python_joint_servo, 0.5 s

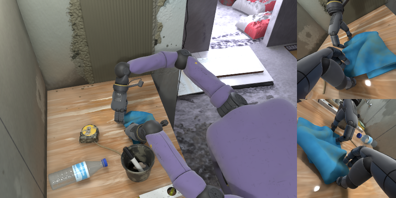R joints -40 113 65 86 129 -70 -50, 578 -384 16, 0 1 -100, 46 89 1, 40, tips 17 12 106, 26 68 106, 7 68 106. L joints 122 -19 -90 57 94 -55 26, 542 -252 17, -6 -9 -99, -58 82 -3, 39, tips 17 -13 106, 26 -68 107, 7 -68 107. Torso joints 144. Camera 668 429 933, -17 -69 -71, -97 24 0
right.servo_j([-0.704, 1.967, 1.127, 1.499, 2.259, -1.223, -0.873])
right.gripper.move(0.040)
right.move_thumb(0.017, 0.012, 0.106)
right.move_index(0.026, 0.068, 0.106)
right.move_middle(0.007, 0.068, 0.106)
left.servo_j([2.126, -0.332, -1.573, 0.986, 1.634, -0.967, 0.456])
left.gripper.move(0.039)
left.move_thumb(0.017, -0.013, 0.106)
left.move_index(0.026, -0.068, 0.107)
left.move_middle(0.007, -0.068, 0.107)
torso.move(0.144)

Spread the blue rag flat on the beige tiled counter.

right.servo_j([-0.707, 1.967, 1.123, 1.498, 2.254, -1.224, -0.874])
right.gripper.move(0.024)
right.move_thumb(0.016, 0.020, 0.106)
right.move_index(0.026, 0.059, 0.106)
right.move_middle(0.007, 0.059, 0.106)
left.servo_j([2.120, -0.337, -1.576, 0.981, 1.631, -0.965, 0.454])
left.gripper.move(0.024)
left.move_thumb(0.017, -0.020, 0.106)
left.move_index(0.026, -0.058, 0.106)
left.move_middle(0.007, -0.058, 0.106)
